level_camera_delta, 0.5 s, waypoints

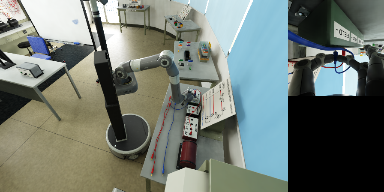R 489 978 993, 78 37 50, -53 -2 85, 6, tips 0 -17 158, 30 95 176, 0 12 160, -30 104 173. Base. Camera 1062, -2 70 71, 100 3 0

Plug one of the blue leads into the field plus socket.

R500517500500500500494t500513493i500500500m500477486r500504497 B500500500
